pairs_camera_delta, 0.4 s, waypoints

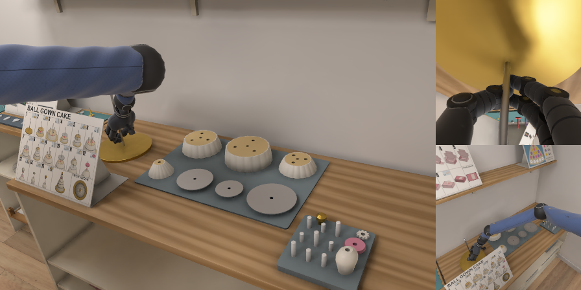R -417 -37 1658, -28 49 83, -79 36 -49, 0, tips 0 -4 174, 15 5 176, -15 4 176. Base. Camera 788, -10 -87 -49

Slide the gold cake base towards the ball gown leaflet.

position x=+5 y=+14 z=-27 rotation rx=-0.1 ry=+0.1 rz=-0.2 thumb thumb_x=+0 thumb_y=+24 thumb_z=-15 index index_x=+0 index_y=-20 index_z=-11 middle middle_x=+0 middle_y=-19 middle_z=-10 | base forward=+0 left=+0 turn_left=+0.0
